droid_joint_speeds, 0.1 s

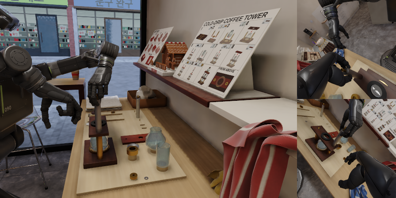R joints 139 68 -110 136 95 -62 35, 362 -181 1033, 0 1 -100, 82 57 0, 63, tips 15 8 125, 24 85 126, 6 86 126, -10 40 66, -22 39 59. L joints 111 26 -87 91 126 -69 -36, 434 -15 1052, 0 0 -100, 17 98 0, 18, tips 16 -28 125, 24 -61 125, 6 -62 125, -10 -41 66, -21 -39 59. Torso joints 234. Base. Camera 642 -770 1281, 0 96 -27, 100 1 2

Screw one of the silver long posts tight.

[0.00, 0.00, 0.00, 0.00, 0.00, 0.00, 0.00, 0.35, 0.000, 0.000, 0.000, 0.000, 0.000, 0.000, 0.000, 0.000, 0.000, 0.000, 0.000, 0.000, 0.000, 0.000, 0.000, -0.13, -0.12, 0.14, -0.23, 0.12, -0.33, -0.56, 0.98, 0.000, 0.000, 0.000, 0.000, 0.000, 0.000, 0.000, 0.000, 0.000, 0.000, 0.000, 0.000, 0.004, -0.005, -0.010, 0.000, 0.000, 0.000, 0.00]
